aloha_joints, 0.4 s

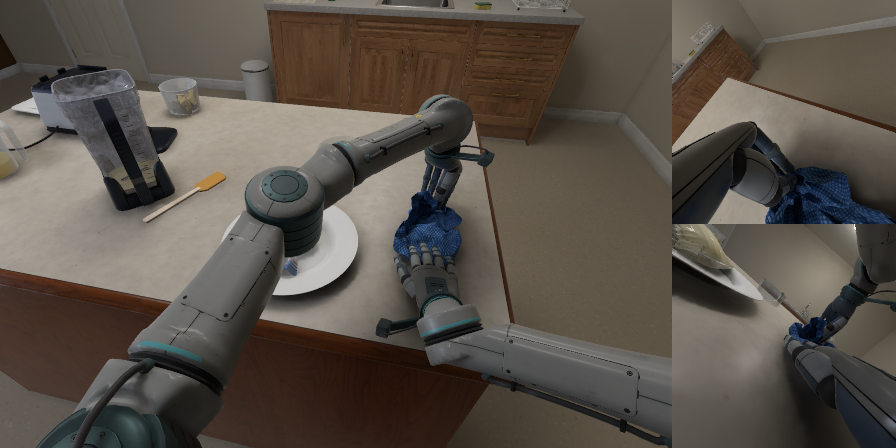R joints 103 11 63 104 -133 -59 114, 525 159 865, 28 16 -95, 82 47 32, 26, tips 55 104 74, 27 140 92, 4 150 97, -18 141 93, -39 120 81. L joints 97 23 81 39 -65 -82 43, 732 218 935, -24 -1 -97, -97 -4 24, 0, tips 15 -40 122, 21 -53 121, 4 -50 123, -13 -50 120, -28 -52 107. Torso joints 757. Camera 116 49 1419, 59 44 -68, 59 -81 0
[1.688, 0.402, 1.412, 0.686, -1.135, -1.426, 0.750, 0.00, 0.015, -0.040, 0.122, 0.021, -0.053, 0.121, 0.004, -0.050, 0.123, -0.013, -0.050, 0.120, -0.028, -0.052, 0.107, 1.792, 0.187, 1.098, 1.808, -2.329, -1.024, 1.987, 0.28, 0.055, 0.104, 0.074, 0.027, 0.140, 0.092, 0.004, 0.150, 0.097, -0.018, 0.141, 0.093, -0.039, 0.120, 0.081, 0.757]

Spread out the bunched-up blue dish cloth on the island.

[1.675, 0.352, 1.420, 0.589, -1.123, -1.426, 0.701, 0.34, 0.015, -0.024, 0.122, 0.021, -0.070, 0.123, 0.004, -0.070, 0.122, -0.013, -0.070, 0.119, -0.028, -0.070, 0.108, 1.794, 0.181, 1.093, 1.796, -2.303, -1.007, 1.965, 0.12, 0.056, 0.104, 0.075, 0.027, 0.140, 0.093, 0.005, 0.142, 0.105, -0.018, 0.140, 0.094, -0.039, 0.120, 0.081, 0.756]
